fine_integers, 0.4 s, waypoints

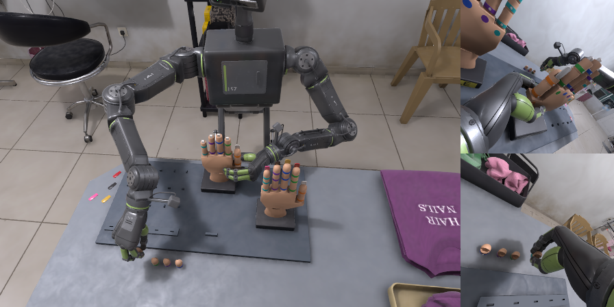R 687 -301 71, 7 -3 -100, 93 -36 7, 7, tips 15 35 124, 23 54 124, 6 60 125, -10 43 56, -22 41 51. L 410 -58 103, -9 -99 -15, -100 9 -1, 22, tips 15 -29 124, 24 -66 126, 7 -66 125, -11 -43 56, -22 -41 51. Base. Camera 1028 -11 871, -66 -4 -75, -2 100 -4
68707,-30146,7135,25406,17333,528,690,1469,3517,12369,2294,5368,12438,616,6045,12516,-1029,4283,5602,-2194,4140,5112,41027,-5825,10256,12408,-13716,10818,2195,1535,-2903,12387,2421,-6604,12556,739,-6593,12519,-1058,-4319,5600,-2235,-4139,5071,0,0,0

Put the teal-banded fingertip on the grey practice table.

69068,-30201,2279,25395,17244,563,0,1468,4774,12006,2246,5013,12289,559,5041,12065,-1041,4303,5571,-2156,4140,5113,40965,-5852,9957,12428,-13734,10778,690,1606,-5718,11283,2160,-4910,12024,596,-5014,11838,-1077,-4342,5592,-2203,-4139,5064,3,20,1
